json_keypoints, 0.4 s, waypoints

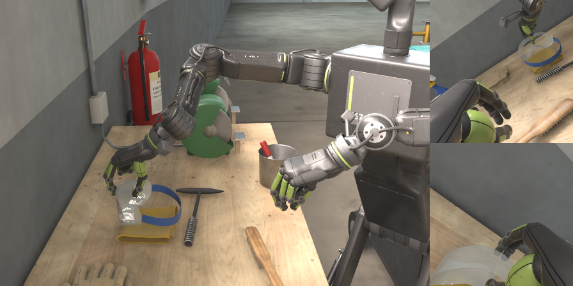R 617 -381 110, 14 -14 -98, 68 -71 20, 35, tips 16 19 124, 24 70 125, 7 69 126, -10 42 56, -22 42 51. L 497 25 183, 5 -23 -97, -69 70 -20, 6, tips 15 -36 125, 24 -57 125, 6 -57 125, -10 -40 66, -22 -39 60. Camera 1171 486 648, -66 -65 -38, -70 71 -2
{"right": {"points": [600.5, -364.1, 227.5, 598.2, -361.8, 104.4, 635.6, -401.0, 115.4], "thumb": [15.6, 19.1, 124.3], "index": [23.6, 69.6, 125.2], "middle": [6.6, 69.2, 125.7], "ring": [-10.5, 42.4, 55.8], "little": [-22.1, 41.6, 50.5]}, "left": {"points": [491.0, 52.3, 299.4, 487.9, 33.6, 180.2, 505.8, 15.5, 185.4], "thumb": [14.8, -36.3, 124.7], "index": [23.6, -57.5, 125.0], "middle": [6.1, -57.0, 125.2], "ring": [-10.1, -39.8, 65.9], "little": [-21.5, -38.9, 59.7]}}

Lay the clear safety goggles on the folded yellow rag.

{"right": {"points": [600.1, -365.3, 211.8, 602.7, -368.3, 90.2, 630.2, -397.0, 98.2], "thumb": [16.4, 38.5, 120.2], "index": [22.5, 61.2, 123.3], "middle": [6.2, 59.2, 122.4], "ring": [-10.7, 42.6, 55.6], "little": [-21.6, 41.6, 50.4]}, "left": {"points": [491.3, 52.9, 299.1, 488.1, 34.1, 179.9, 506.1, 16.0, 185.1], "thumb": [14.6, -35.9, 124.4], "little": [-21.3, -38.8, 59.7]}}
